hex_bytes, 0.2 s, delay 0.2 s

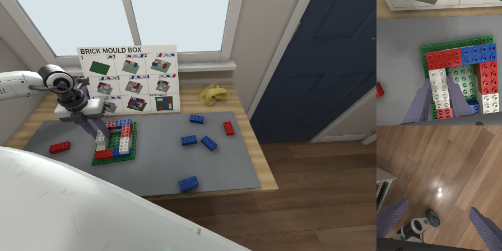R 538 409 -76, 0 100 0, 39 0 -92, 128. L -353 480 341, 0 100 0, 98 0 18, 31. Base. Head 22 51. Camera 529, 0 78 63, 100 0 0

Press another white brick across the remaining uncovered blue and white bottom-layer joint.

8008008008008008000007FF7FF7F3800800800A45800800800800800
